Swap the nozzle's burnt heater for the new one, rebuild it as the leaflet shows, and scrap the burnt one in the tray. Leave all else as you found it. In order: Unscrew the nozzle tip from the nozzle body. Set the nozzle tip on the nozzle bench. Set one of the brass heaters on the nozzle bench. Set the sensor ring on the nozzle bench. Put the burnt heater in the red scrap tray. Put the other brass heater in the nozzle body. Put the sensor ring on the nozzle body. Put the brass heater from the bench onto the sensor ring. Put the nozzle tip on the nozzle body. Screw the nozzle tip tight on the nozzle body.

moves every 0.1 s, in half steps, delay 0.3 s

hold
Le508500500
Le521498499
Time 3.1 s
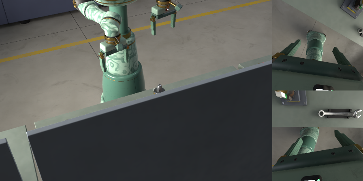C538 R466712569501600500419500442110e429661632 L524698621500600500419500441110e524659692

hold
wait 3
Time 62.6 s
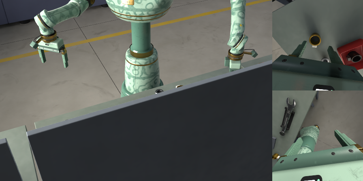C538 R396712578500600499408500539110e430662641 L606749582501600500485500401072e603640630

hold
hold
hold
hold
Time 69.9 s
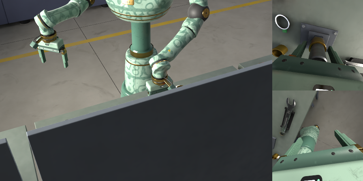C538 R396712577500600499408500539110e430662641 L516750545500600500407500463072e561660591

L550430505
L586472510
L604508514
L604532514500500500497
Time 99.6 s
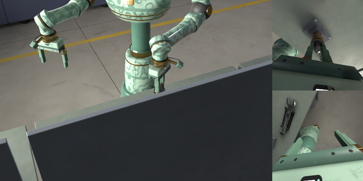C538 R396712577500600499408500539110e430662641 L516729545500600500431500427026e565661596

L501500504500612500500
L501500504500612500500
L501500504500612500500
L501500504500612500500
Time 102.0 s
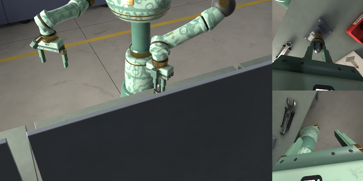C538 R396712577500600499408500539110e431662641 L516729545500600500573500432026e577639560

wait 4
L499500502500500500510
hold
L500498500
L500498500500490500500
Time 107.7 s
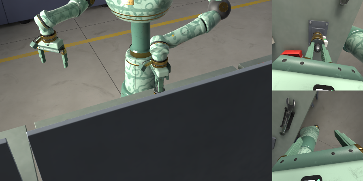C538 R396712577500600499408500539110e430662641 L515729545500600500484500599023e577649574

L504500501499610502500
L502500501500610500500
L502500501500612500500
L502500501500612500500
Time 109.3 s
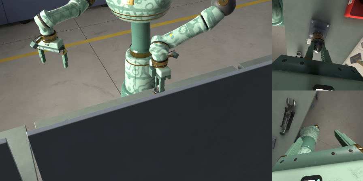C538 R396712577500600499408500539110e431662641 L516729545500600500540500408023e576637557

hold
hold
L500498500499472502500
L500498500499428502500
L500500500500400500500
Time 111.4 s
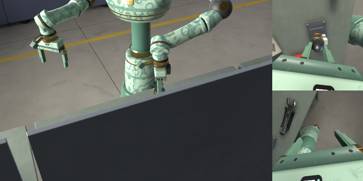C538 R396712577500600499408500539110e430662641 L516729545500600500489500599036e577648572

L500500500500390500500
L500500500500390500500
L500500500500390500500
L500498500500388500500
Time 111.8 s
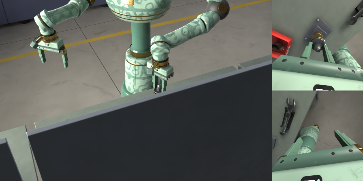C538 R396712577500600499408500539110e430662641 L516729546500600500415500552036e576653580

L500498500500388500500
L499500502500390500500
L499500502500390500500
L500500500500418500500
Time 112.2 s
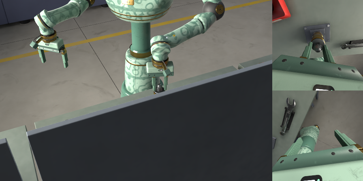C538 R396712577500600499408500539110e430662641 L516729545500600500403500474036e572657588

L500500500501460498500
hold
L500498500500500500475
hold
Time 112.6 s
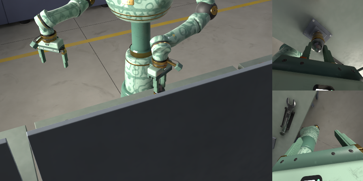C538 R396712577500600499408500539110e430662641 L516729545499600500437500422036e568660594

hold
hold
hold
L501500502500530500500
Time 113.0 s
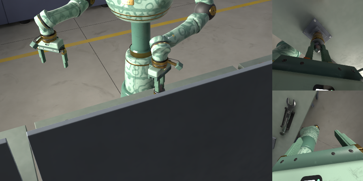C538 R396712577500600499408500539110e430662641 L516729545500600500441500419023e567660594

L499500502500572500500
L499500502500602500500
L501500502500610500500
L501500502499612502500
L501500502499612502500
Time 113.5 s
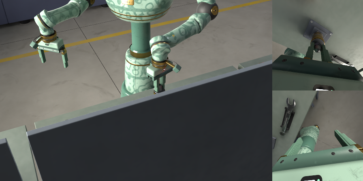C538 R396712577500600499408500539110e430662641 L515729545500600500412500452023e570658589

L501500502499612502500
L501500502499610502500
L501500502499610502500
L501500502500610500500
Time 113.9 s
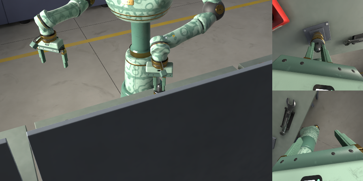C538 R396712577500600499408500539110e430662641 L515729545500600500402500520023e574655584

L501500502500612500500
L501500502500612500500
L501500502500612500500
L501500502500612500500
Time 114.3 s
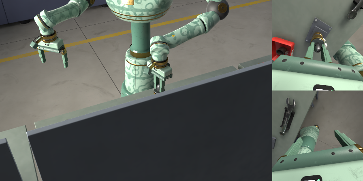C538 R396712577500600499408500539110e430662641 L515730545500600500446500584023e576651577

L501500502500610500500
L501500502500610500500
L501500502500612500500
L502500501500612500500
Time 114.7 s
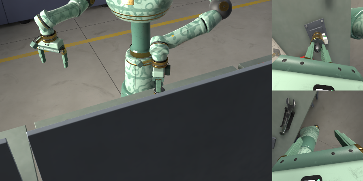C538 R396712577500600499408500539110e430662641 L515730545500600500534500594023e577647570

L502500501500612500500
L502500501500610500500
L502500501500610500500
L502500501500612500500
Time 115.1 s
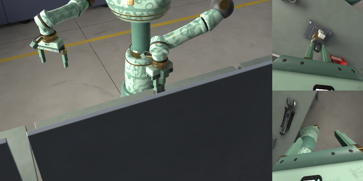C538 R396712577500600499408500539110e431662641 L515730545500600500591500541023e577643565

L502500501500612500500
L502500501500612500500
L502500501500612500500
L501500502500610500500
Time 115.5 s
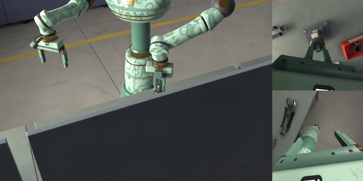C538 R396712577500600499408500539110e430662641 L515730545500600500593500463023e577640561

L501500502500582500500
L501500502500540500500
hold
hold
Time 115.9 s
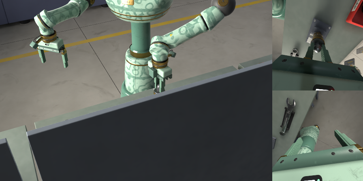C538 R396712577500600499408500539110e430662641 L516730545500600500544500410023e576637557

L501500502500500500500
hold
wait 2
L501500502500498500513
hold
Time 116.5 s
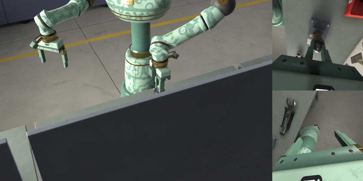C538 R396712577500600499408500539110e430662641 L516730545500600500539500408023e576637557

L500498500
hold
L498498499500496500500
L498500499500460500500
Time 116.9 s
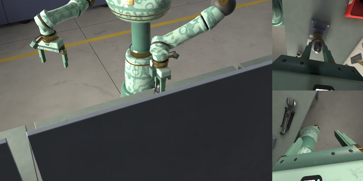C538 R396712577500600499408500539110e430662641 L516730546500600500540500408036e576637557

L499500502500418500500
L499500502500394500500
L500498500500388500500
L500500500500388500500
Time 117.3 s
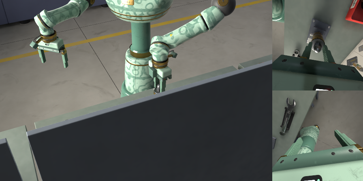C538 R396712577500600499408500539110e431662641 L516730545500600500564500423036e576638558

L500500500500390500500
L500500500500390500500
L500500500500388500500
L499500502500388500500
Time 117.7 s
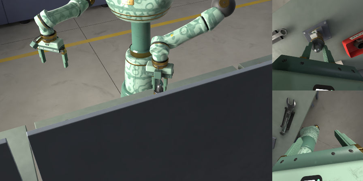C538 R396712577500600499408500539110e431662641 L516730545500600500599500483036e577640561

L499498502500390500500
L499498502500390500500
L500500500500388500500
L500500500501388498500
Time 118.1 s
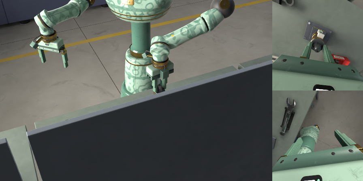C538 R396712577500600499408500539110e430662641 L516730545500600500574500567036e578644566

L500500500501390498500
L500500500500390500500
L502500501500388500500
L500500500500388500500
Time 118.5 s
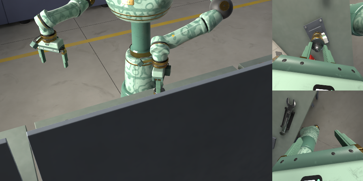C538 R396712577500600499408500539110e430662641 L515730545500600500503500600036e577648571

L499500502500390500500
L500498500500390500500
L500498500500390500500
L500500500500390500500
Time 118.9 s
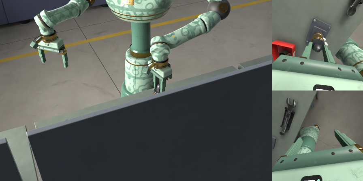C538 R396712577500600499408500539110e430662641 L516730545500600500430500571036e576651577

L499500502500388500500
L500500500500388500500
L500500500500390500500
L499500502501390498500
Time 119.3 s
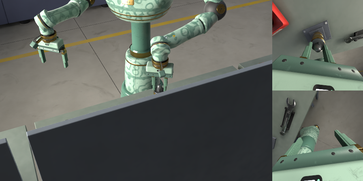C538 R396712577500600499408500539110e430662641 L516730545500600500400500499036e574655584

L499498502501394498500
L500498500498430499500
L500500500498472499500
hold
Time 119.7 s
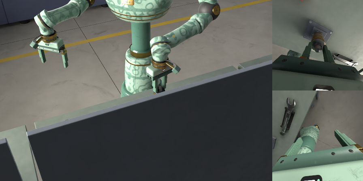C538 R396712577500600499408500539110e430662641 L516730545500600501431500428036e569659592

L502500501500500500475
hold
hold
hold
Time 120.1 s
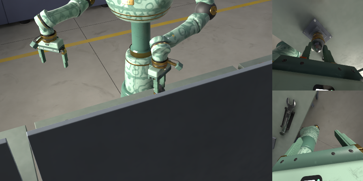C538 R396712577500600499408500539110e430662641 L516730545500600500441500420036e568660594

L501500502500506500500
L501500502500542500500
L499500502500586500500
L499500502500610500500
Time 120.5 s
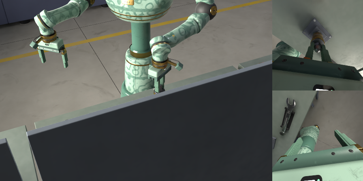C538 R396712577500600499408500539110e430662641 L516730545500600500440500420023e568660594

L501500502500616500500
L501500502500616500500
L501500502500616500500
L501500502498614499500
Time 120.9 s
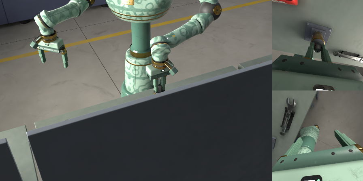C538 R396712577500600499408500539110e431662641 L515730545500600500402500478023e572657586

L501500502498614499500
L501500502500616500500
L501500502500616500500
L501500502500614500500
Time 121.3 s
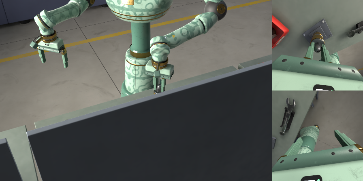C538 R396712577500600499408500539110e430662641 L515730545500600500412500548023e575653580

L501500502500614500500
L501500502500616500500
L501500502500616500500
L501500502500614500500
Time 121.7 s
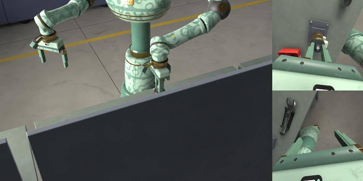C538 R396712577500600499408500539110e430662641 L515730545500600500487500599023e577649572

L501500502500614500500
L501500502500616500500
L502500501500616500500
L502500501499614502500
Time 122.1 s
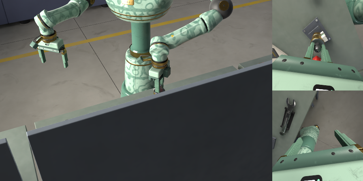C538 R396712577500600499408500539110e430662641 L515730545500600500556500583023e577646568

L502500501499614502500
L502500501500614500500
L502500501500616500500
L502500501500616500500
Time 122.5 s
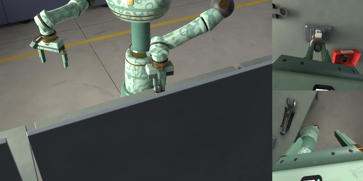C538 R396712577500600499408500539110e430662641 L515730545500600500599500514023e577642564

L501500502500610500500
L501500502500572500500
L501500502500530500500
hold
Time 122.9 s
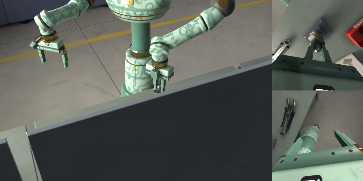C538 R396712577500600499408500539110e431662641 L516730545500600500571500429023e576638559

hold
L499500502500504500540
L499500502500504500540
L500500500499502502537
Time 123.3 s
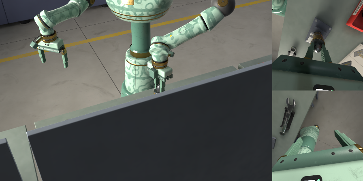C538 R396712577500600499408500539110e430662641 L516730545500600500562500422023e576638558

hold
L500494500
L500466500
L499432502
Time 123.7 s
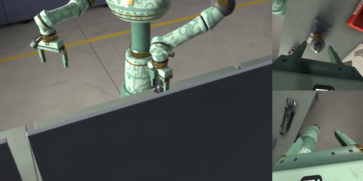C538 R396712577500600499408500539110e431662641 L516731545500600500561500421072e576638558

L494418515
L488420532501500498538
L482426545
L478430554
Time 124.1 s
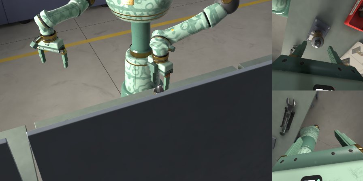C538 R396712577500600499408500539110e431662641 L516721546499600500561500421072e579635557

L477434558
L479438557
L486458538
hold
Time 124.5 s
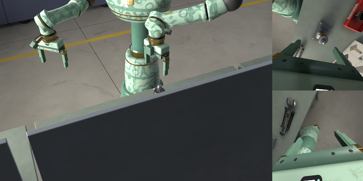C538 R396712577500600499408500539110e430662641 L512706555500600499561500421110e581631554

hold
hold
L500498500
hold
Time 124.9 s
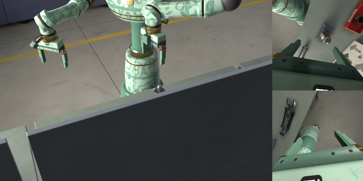C538 R396712577500600499408500539110e430662641 L509699562500600500561500421110e579630553

hold
hold
hold
hold
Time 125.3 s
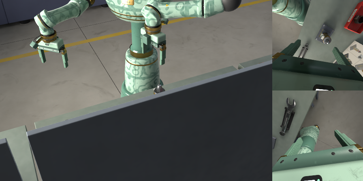C538 R396712577500600499408500539110e431662641 L509699562500600500561500421110e579630553

hold
hold
hold
hold
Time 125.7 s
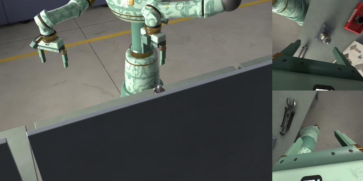C538 R396712577500600499408500539110e430662641 L509699562500600500561500421110e579630553

hold
hold
hold
hold
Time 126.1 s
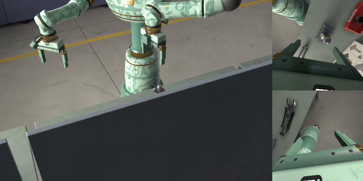C538 R396712577500600499408500539110e430662641 L509699562500600500561500421110e579630553

done
